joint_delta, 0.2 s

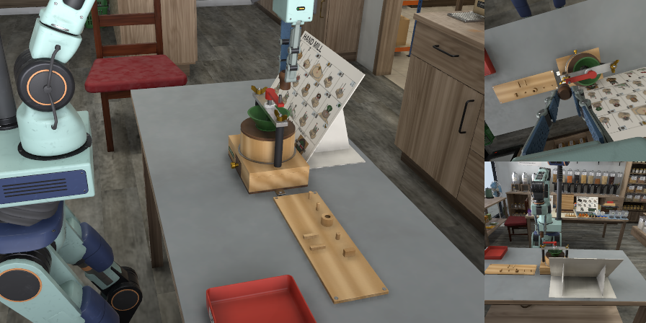R joints -9 24 -10 82 7 74 -2, 554 26 1119, 0 4 -100, -1 100 4, 31. Torso joints 373. Base. Camera 141 -1052 1521, 24 84 -49, 96 -27 2

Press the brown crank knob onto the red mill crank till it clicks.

R481498495512505492512469
